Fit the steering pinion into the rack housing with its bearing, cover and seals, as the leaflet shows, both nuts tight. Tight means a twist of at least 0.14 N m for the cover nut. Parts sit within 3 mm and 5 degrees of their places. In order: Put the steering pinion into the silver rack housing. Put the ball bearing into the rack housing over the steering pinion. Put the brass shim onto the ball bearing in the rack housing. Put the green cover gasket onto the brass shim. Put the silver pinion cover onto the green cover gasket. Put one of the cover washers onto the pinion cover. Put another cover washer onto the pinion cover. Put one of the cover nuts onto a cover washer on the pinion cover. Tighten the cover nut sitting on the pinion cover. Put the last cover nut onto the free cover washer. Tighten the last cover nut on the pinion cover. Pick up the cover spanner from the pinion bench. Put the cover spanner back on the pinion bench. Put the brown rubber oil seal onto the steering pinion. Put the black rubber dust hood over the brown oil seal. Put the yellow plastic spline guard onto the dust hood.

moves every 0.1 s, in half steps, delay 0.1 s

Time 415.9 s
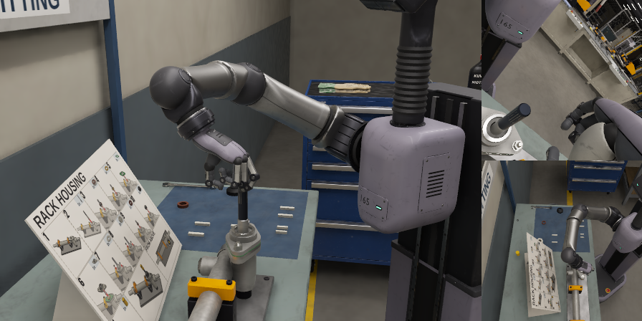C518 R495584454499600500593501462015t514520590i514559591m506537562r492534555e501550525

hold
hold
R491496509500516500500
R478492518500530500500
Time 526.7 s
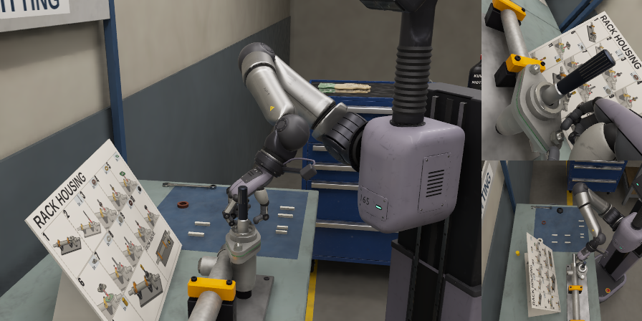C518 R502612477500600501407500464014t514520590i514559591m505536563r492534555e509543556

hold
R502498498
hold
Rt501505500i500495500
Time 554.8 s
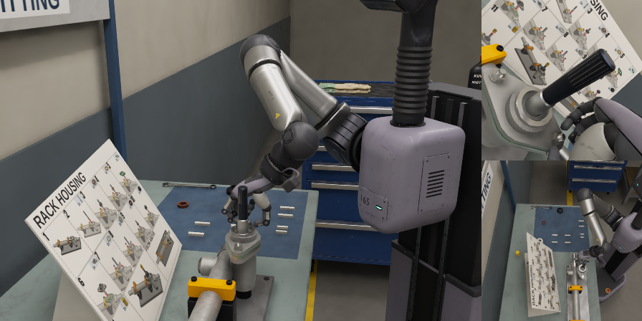C518 R501612477501600501401501516015t514520590i514559591m505537562r492534555e510537541

R500500498500412500500
R502498496500444500500
hold
R505500492500492500500
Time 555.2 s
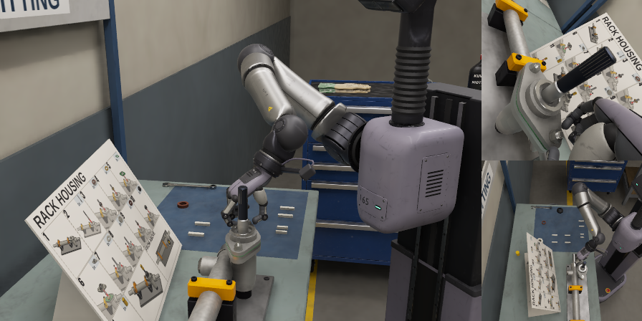C518 R501612477500600501407501462016t514520590i514561592m505537562r492534555e509544558

hold
hold
hold
hold
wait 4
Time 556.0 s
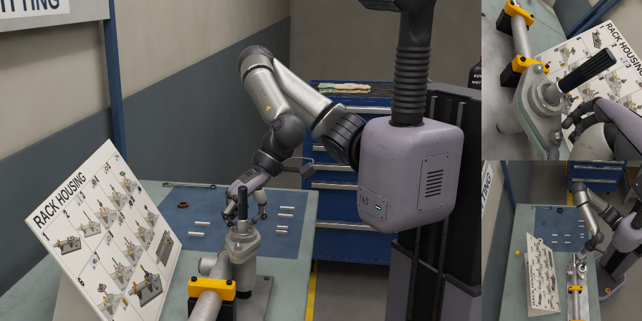C518 R501612477500600501409500459016t514520590i514562592m505537562r492534555e509545559

Rt500505500i500499499
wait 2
Rt501501500i500499500
Ri500499500
Rt500498500i500499500
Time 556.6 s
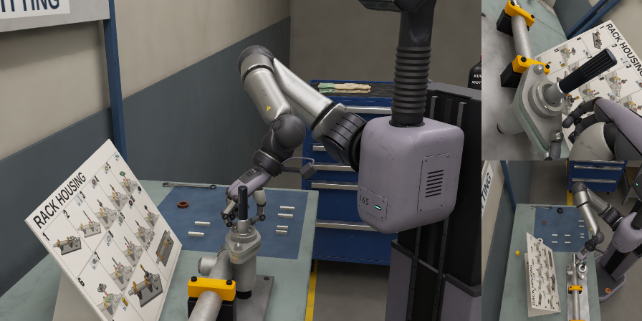C518 R501612477500600501409500459013t515524590i513564592m505537562r492534555e509545559

Ri501496499
Rt500501499i501493498m500500498r500500498
Rt500504498i501492497m500500497
Ri501493498r500500497
Rt500504499i500496499m500500497
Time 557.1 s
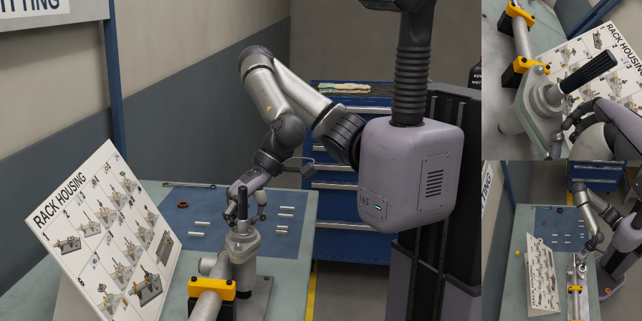C518 R502612477500600501409500458009t514525589i514557590m505537560r492534553e509545559

Ri500497500r500500498
Rt500499502i500497502m500500504r500500503
Rt500494502
Ri500497501
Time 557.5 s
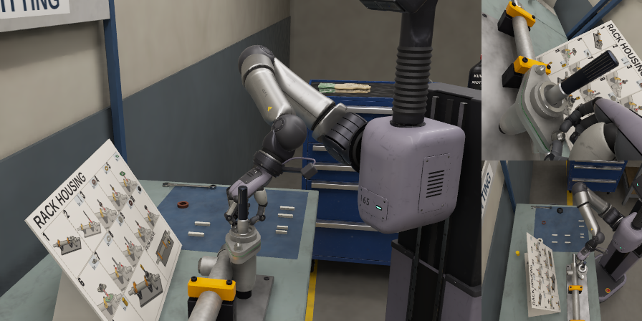C518 R502612477500600501409500459005t514527590i515554591m505536560r492534553e509545558

Ri500496500
Ri501495500
hold
Rt500501500i500499500
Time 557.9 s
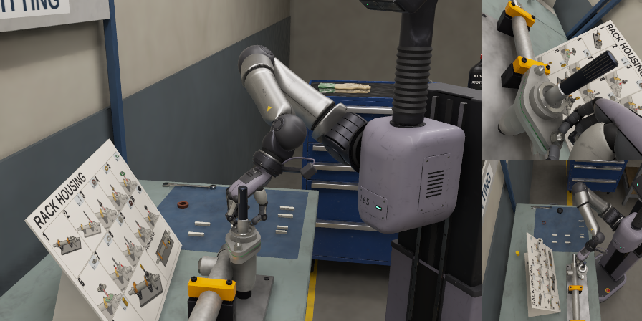C518 R501612477500600501409500459009t514522591i515550592m506537563r492534555e509545559

Rt500504499i500498499m500500499
Rt501507498i501496498m500500497r500500498
Rt501507497i501494497
R504500500500512500500t501506498i501494497m500500497r500500497
R504500500500534500500i500495498m500500497
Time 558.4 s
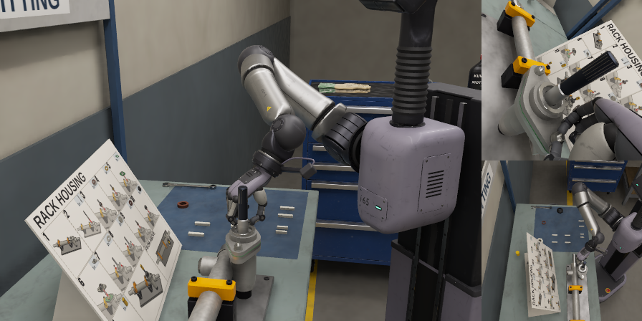C518 R501612476500600501409501459003t515526589i516547590m506537561r492534554e509544558

R504498500500556500500r500500498e499472442
R504498500500572500500t501504499i501495498m500500497r500500498
R506498501500582502500t501505499i501495499r500500498
R506498499500588502500m500500497r500500498e506476412
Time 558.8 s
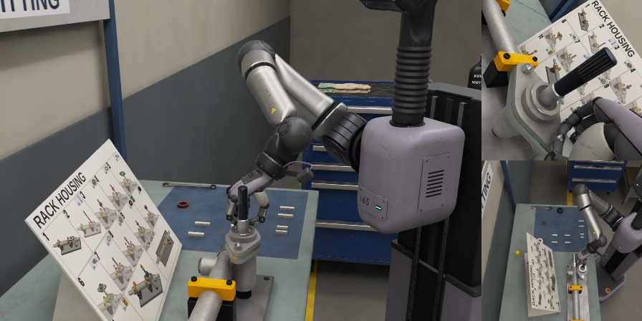C518 R501612477501600501401501487000t514528589i516545590m506537558r492534551e509540550

R506498499502590500500i500495499r500500498
R506498501500588500500t501505498i500494497m500500498r500501498
R506498501500582500500i501493497m500500498e504494436
R506498501500574500500r500501499
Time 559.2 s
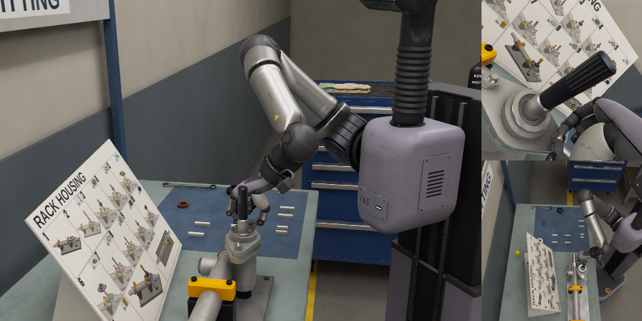C518 R501612477501600500409501541000t513529589i516545591m506537555r492534549e511536535

R508498499502556500500
R508498499500532500500t503506498r500501499
Rt502504499i500495497r500501500
Rt501499500i499502499m500499504r500499503
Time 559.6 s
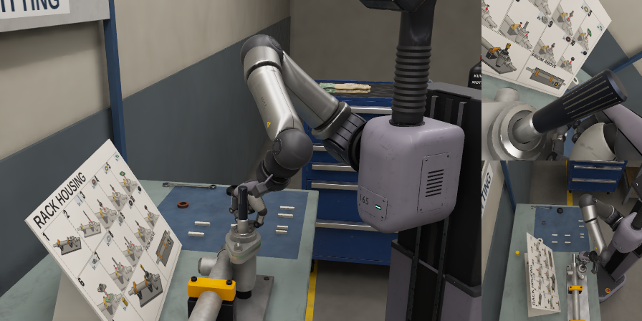C518 R501612477500600500430500571000t514529589i516545592m506537553r492535548e511536528

Rt499492501i498511500m500498506r500498506
R510498503500500500500t499491502i498513500m500500505r500499505
Rt499492502m499500505r500500505
Rt500496500m499501504r500500503
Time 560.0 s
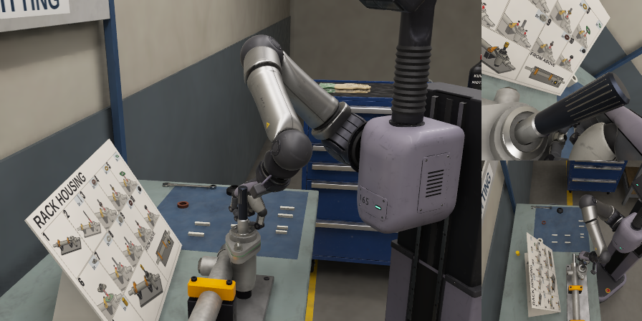C518 R502612477501600500431500572008t514524590i515554591m506536558r492534552e511536527

hold
hold
R498498500500484500500e495504514
R498498502500456500500
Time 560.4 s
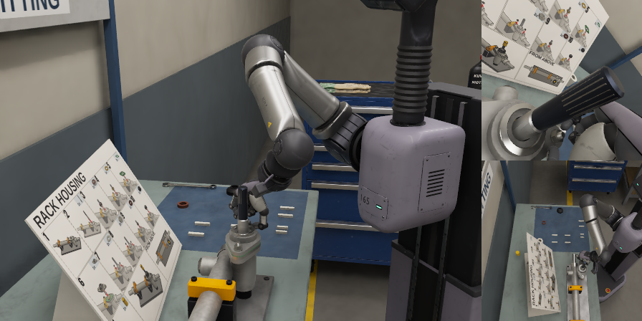C518 R502612477501600500431500572015t514520590i514559591m505537562r492534555e511536527

R498500502500426500500
R500500500500406500500e494506572
R500500500500394500500
R500500500500390500500
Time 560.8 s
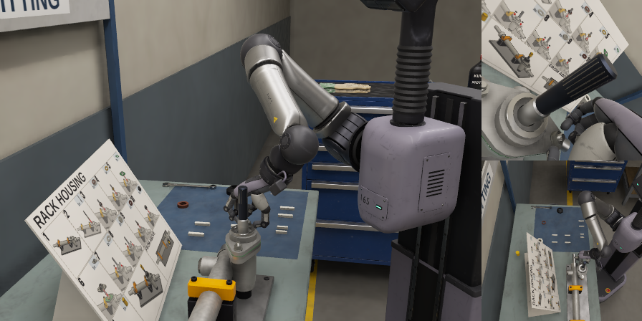C518 R501612477501600501409500541015t514520590i514559591m505537562r492534555e511536535

R498498500500394500500e490538606
R500498498500404500500
R502500498500428500500i500499500
R502500496500460502500
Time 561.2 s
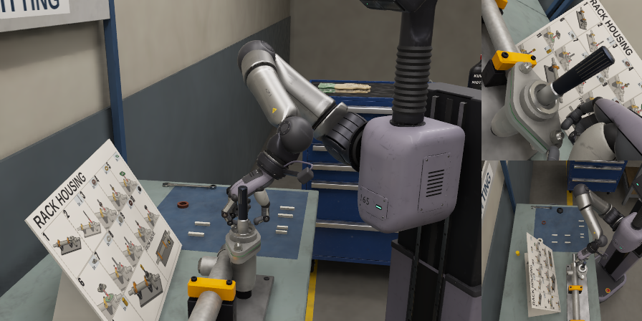C518 R501612477501600501403501476016t514520590i514560592m505537562r492534555e509542553

hold
R505500492500496500500
hold
hold
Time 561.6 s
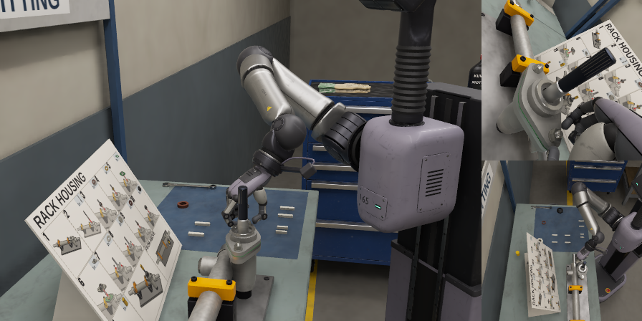C518 R501612477500600501409500459016t514520590i514561592m505537562r492534555e509545559

hold
hold
hold
hold
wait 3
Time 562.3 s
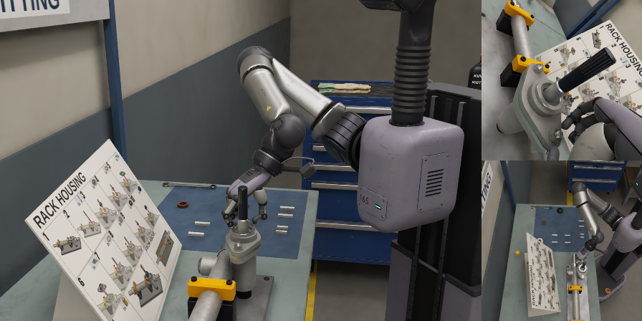C518 R501612477500600500409500459016t514520590i514561592m505537562r492534555e509545559

hold
hold
hold
hold
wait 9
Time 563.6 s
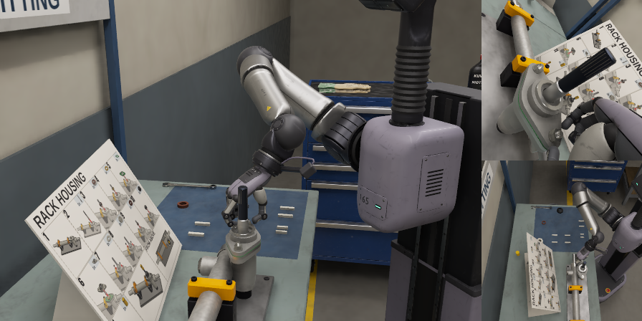C518 R501612477500600500409500459016t514520590i514561592m505537562r492534555e509545559

hold
hold
hold
hold
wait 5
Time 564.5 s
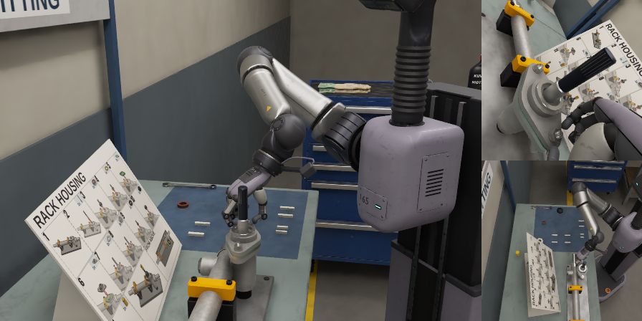C518 R501612477500600500409500459016t514520590i514561592m505537562r492534555e509545559

hold
hold
hold
hold
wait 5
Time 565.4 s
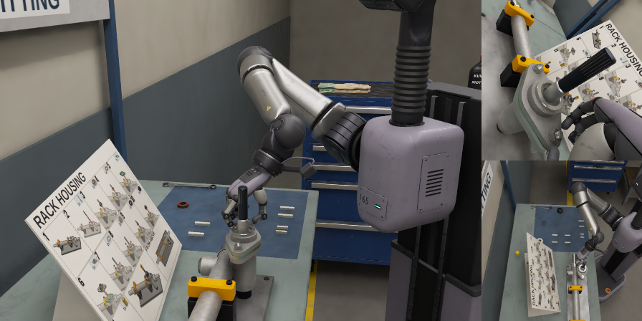C518 R501612477500600500409500459016t514520590i514561592m505537562r492534555e509545559

hold
hold
hold
hold
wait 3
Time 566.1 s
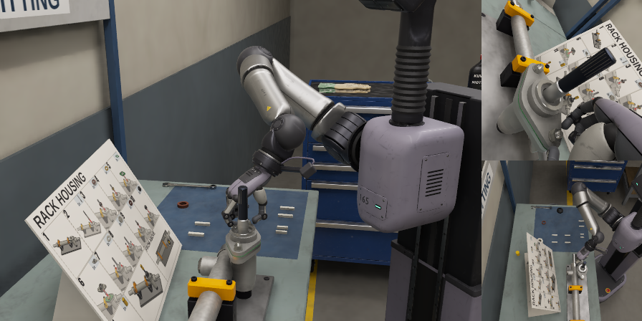C518 R501612477500600500409500459016t514520590i514561592m505537562r492534555e509545559

hold
hold
hold
hold
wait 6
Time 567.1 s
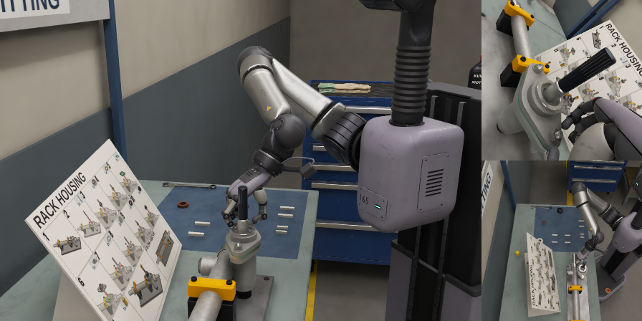C518 R501612477500600500409500459016t514520590i514561592m505537562r492534555e509545559

hold
hold
hold
R507488495
R507476495500502498500
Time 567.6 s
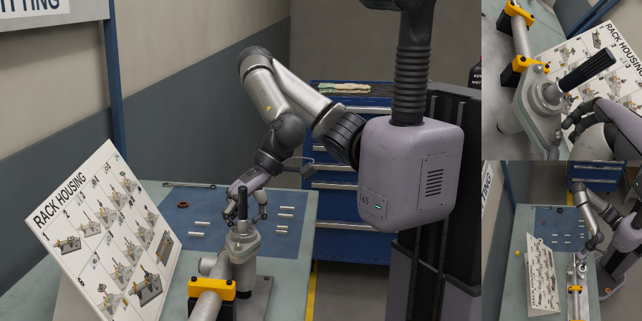C518 R501612477500600501409500459016t514520590i514561592m505537562r492534555e509545559

R502460496500504500500
R493452505502502500500
R474444520502494500500
R459442534500486500500e516532568
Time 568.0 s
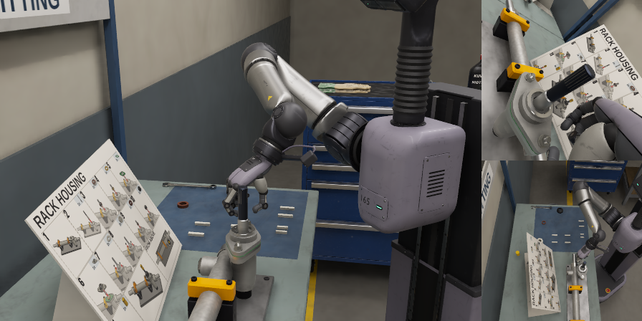C518 R501605477500600501409500459015t514520590i514559592m505537562r492534555e511543561

R451444552500480500500
R452450566500480500500
R456466582500482500500
R461484593502484500500
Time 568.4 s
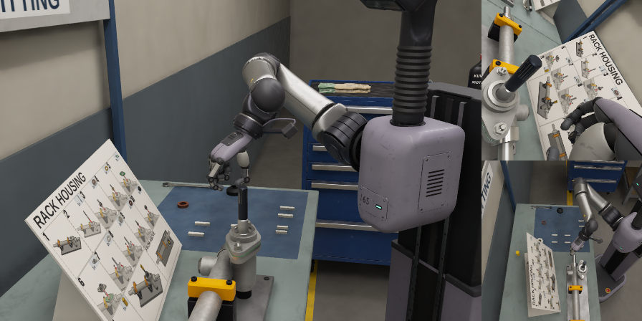C518 R492595487500600500414500449015t514520590i514559592m505537562r492534555e515551575

R463498601502488500500
R465502601502488500500
R465506599502490500500
R465506599502490500500
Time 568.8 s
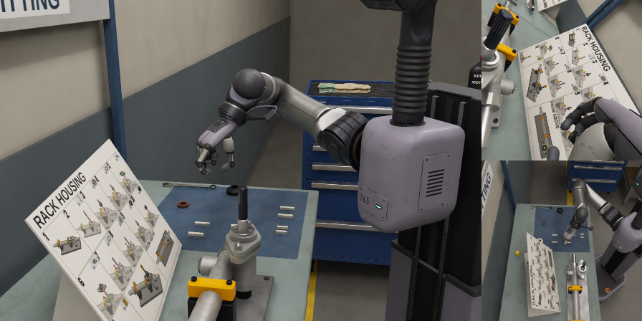C518 R485594506500600500419500442015t514520590i514559592m505537562r492534555e522568590

R465506599502490500500
R467504599502488500500e540580526
R468502591502490500500
R471502582502492500500
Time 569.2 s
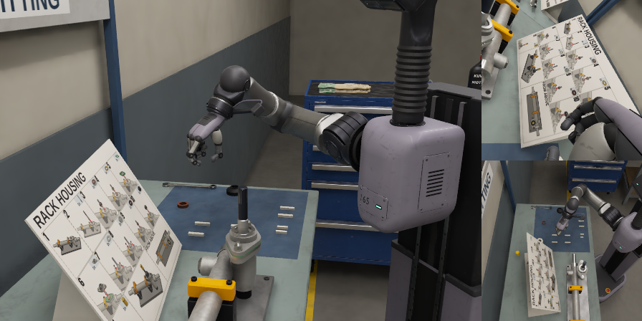C518 R479595524500600500423500437015t514520590i514559592m505537562r492534555e529586597

R474502566502492500500
R477504552
R482504541500496500500
R487504529
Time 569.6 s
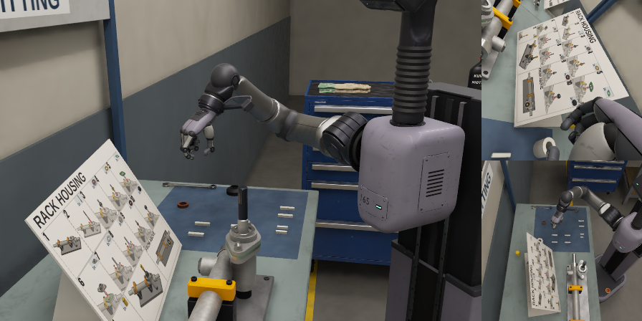C518 R474596537500600501426501433015t514520590i514559592m505537562r492534555e533592598

R494502518500498500500
R497500506
hold
hold
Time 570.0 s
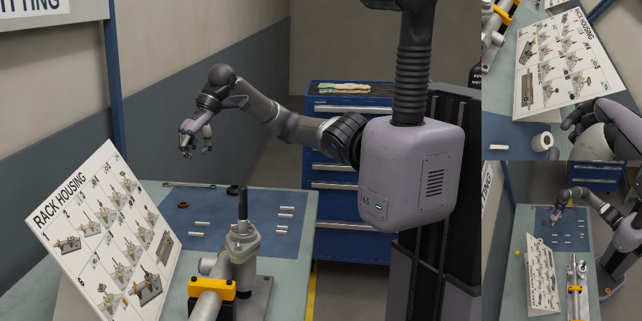C518 R473597540500600500426500432015t514520590i514559592m505537562r492534555e534594599

hold
R500500502502504500500
R499502508500510500500
R497502514500516500500
R496504518500522500500
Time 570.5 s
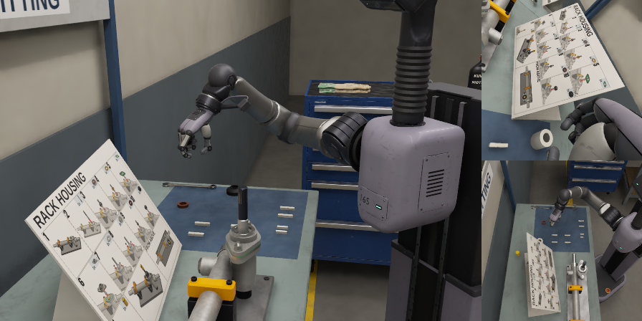C518 R472597541500600501424501435015t514520590i514559592m505537562r492534555e534594599

R494508524502526500500
R491510529500532502500
R489510533500536502500
R489510537500540500500
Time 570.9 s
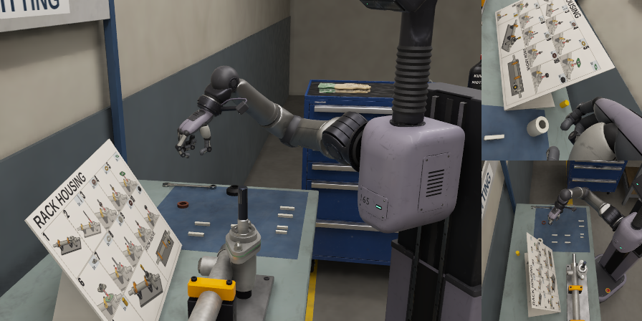C518 R471599546500600501414500449015t514520590i514559592m505537562r492534555e536597599

R488512539502542500500
R490514539500542500500
R491512537500542500500
R492512539500544500500
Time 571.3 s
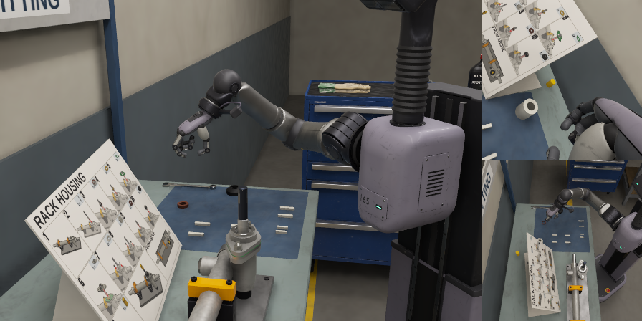C518 R468601553500600500404500473015t514520590i514559592m505537562r492534555e539599599

R490510539502544500500
R490510541502544500500
R490510541502542500500
R492510541500542500500
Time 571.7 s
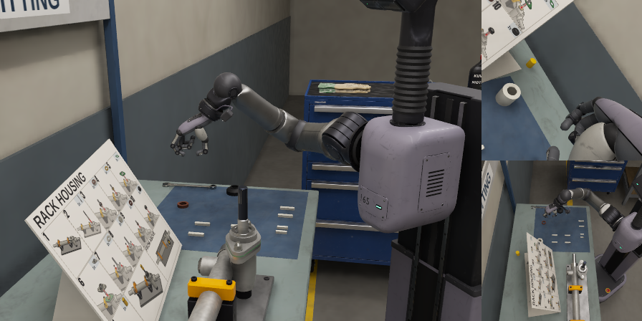C518 R466603561500600501400500501015t514520590i514559592m505537562r492534555e540600600

R490510539500542500500
R488510539500544500500
R489512537502544500500
R491512537502542500500
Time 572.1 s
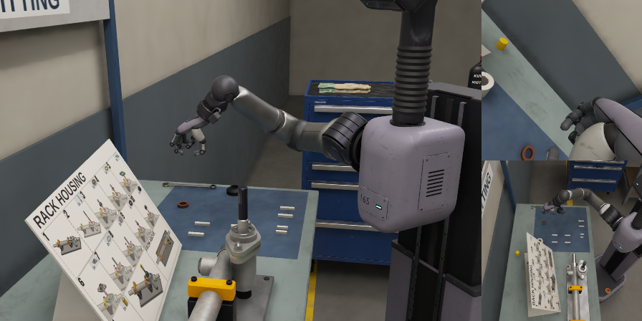C518 R464605569501600500404501528015t514520590i514559592m505537562r492534555e541600600

R493512537500542500500
R492512539500542500500
R494516542500544500500
R494518544502542500500
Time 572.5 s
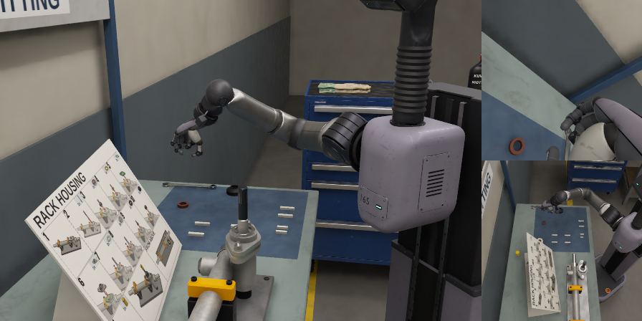C518 R462608577501600500415501553015t514520590i514559592m505537562r492534555e541599600

R494520546502542500500
R494520546502542500500
R494518544500544500500
R496516542500544500500
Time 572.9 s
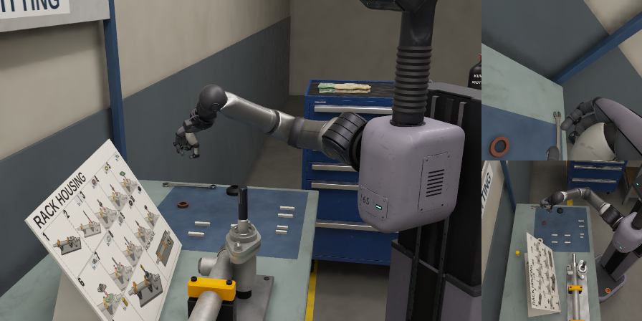C518 R461612586501600500432501573015t514520590i514559592m505537562r492534555e541598600

R498518540500544500500
R498520540502542500500
R496520542502542500500
R496520544500542500500
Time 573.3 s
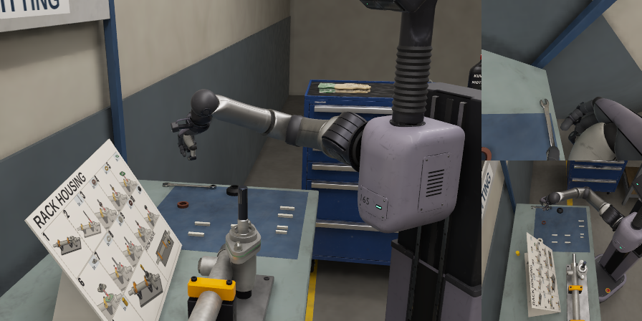C518 R460615594501600500455501589015t514520590i514559592m505537562r492534555e539597600

R494520544500542500500
R494518542502544500500
R494520542502544500500
R496520542502544500500
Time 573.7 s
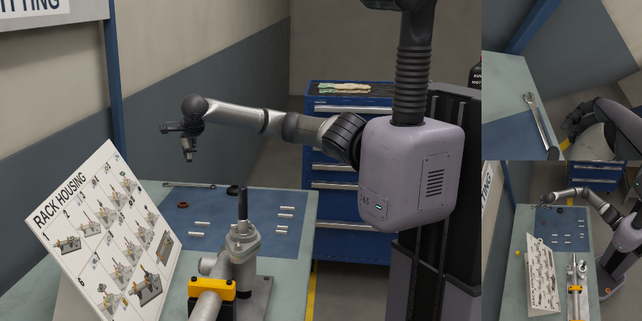C518 R459619602501600499481501598015t514520590i514559592m505537562r492534555e537594600

R496520542500542500500
R496520542500542500500
R494526542500538502500
R494534542502532502500
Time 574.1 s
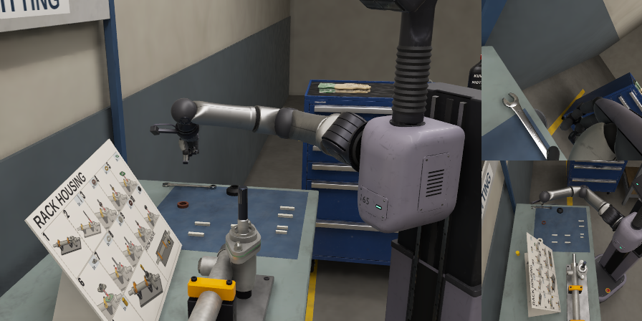C518 R459623611501600499508501600015t514520590i514559592m505537562r492534555e533591598

R497548538500520500500
R497560532
R500562520
R499556510
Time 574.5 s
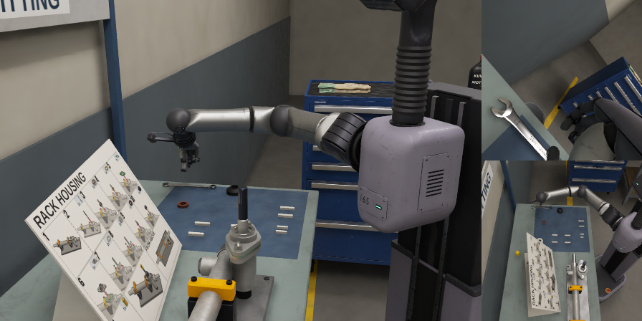C518 R458633618501600499520501598015t514520590i514559592m505537562r492534555e530589597

R500544504
R498532500
hold
R500506498
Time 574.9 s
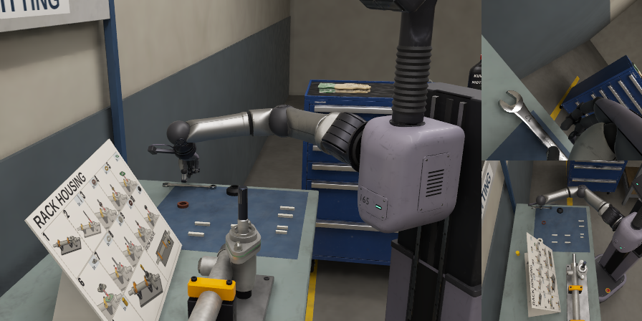C518 R457641619501600499519501598015t514520590i514559592m505537562r492534555e530589597

R502500498
hold
hold
R502504502
R502512504
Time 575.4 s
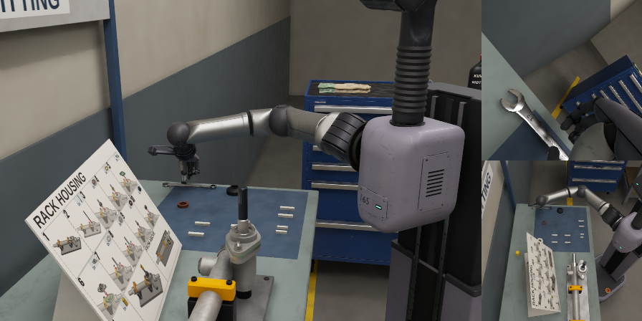C518 R457641619501600499519501598015t514520590i514559592m505537562r492534555e530589597

R502516504
R502516500
R502516498
R502514498
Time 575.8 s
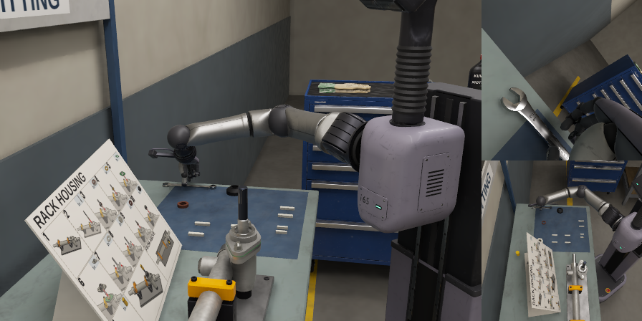C518 R457644620501600499520501598015t514520590i514559592m505537562r492534555e529589597

R500512498
R500510498
hold
hold
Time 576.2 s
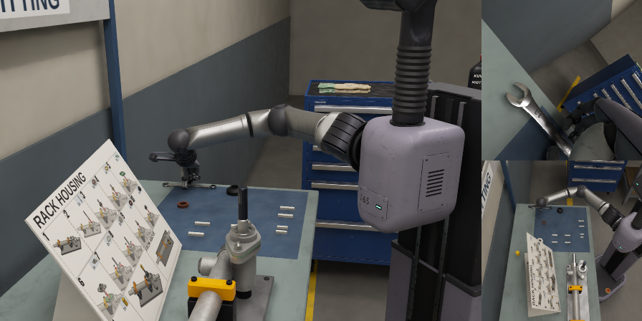C518 R458646620501600499520501598015t514520590i514559591m505537562r492534555e529588597

R500504498500500500500
Rt500504500i500496501
Rt500505500
Ri500496501
Ri500496501
